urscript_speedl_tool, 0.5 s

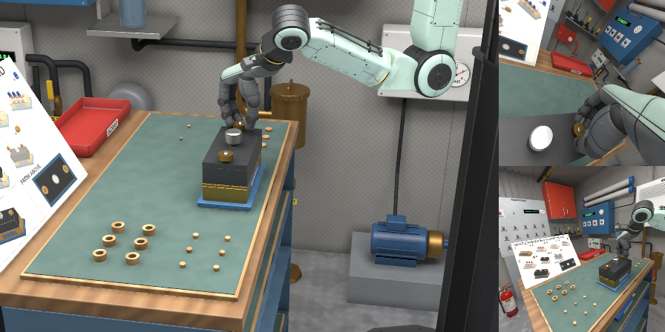R -17 590 1474, -2 100 1, -64 -2 77, 23, tips 13 31 148, 31 75 150, 8 73 149, -13 52 68. Base. Camera 720, 0 43 90, 100 -1 0

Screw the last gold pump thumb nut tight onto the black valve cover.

speedl(in_tool([-0.001, 0.000, 0.001, 0.00, -0.01, -0.59]), a=5)
rq_move(177)
set_thumb([0.009, -0.005, 0.002])
set_index([0.000, 0.016, 0.000])
set_middle([0.002, 0.020, 0.002])
set_ring([0.000, -0.003, 0.019])
set_base([0.000, 0.000, 0.000])
